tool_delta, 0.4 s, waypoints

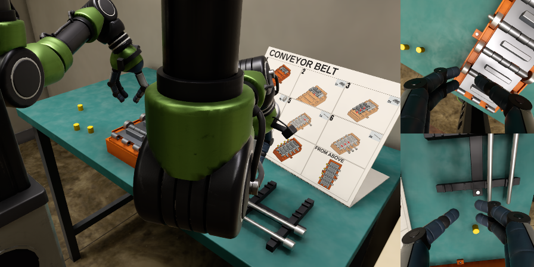R 127 446 639, -4 100 -2, -66 -5 -75, 23, tips 0 -21 145, 12 19 147, -12 20 147. L -203 383 883, -7 99 14, 96 10 -26, 21, tips 0 20 145, 12 -19 146, -12 -19 146. Base. Camera 1379, 0 50 87, 100 0 0

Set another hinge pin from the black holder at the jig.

R582545503499502501501t500501499i500500500m500500500 L500500500500500500499t500499500i500500500m500501500 B500500500
